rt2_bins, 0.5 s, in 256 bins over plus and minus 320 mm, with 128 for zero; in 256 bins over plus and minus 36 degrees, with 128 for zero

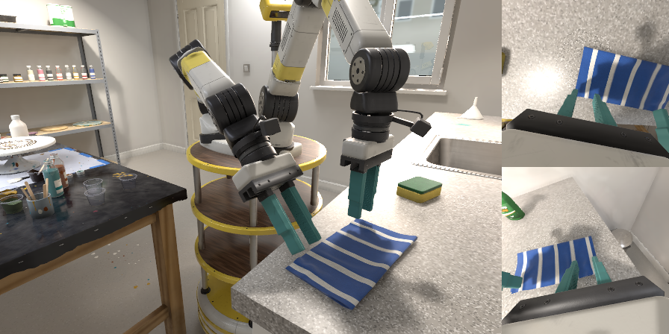R 590 538 958, 12 67 -73, 98 -18 0, 32. L 409 570 952, 0 0 -100, 98 -17 0, 35. Camera 960 722 1224, -74 -58 -33, -61 79 -1

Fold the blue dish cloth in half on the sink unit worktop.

0 119 100 147 98 134 127 105 154 133 135 128 128 128 85
